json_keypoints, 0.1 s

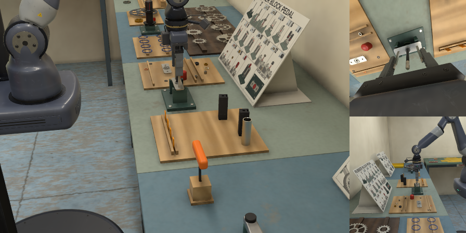R 482 16 965, 0 0 -100, 0 -100 0, 68. Base. Camera 295 -1205 1456, 13 87 -47, 99 -15 -2
{"arm": {"points": [481.6, 16.7, 1085.4, 481.8, 60.3, 965.2, 481.6, -27.8, 965.5]}, "base": [0.0, 0.0, 0.000]}

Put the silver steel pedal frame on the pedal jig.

{"arm": {"points": [481.1, 16.6, 1083.7, 481.3, 57.8, 963.7, 480.9, -24.5, 963.7]}, "base": [0.1, 0.0, 0.000]}
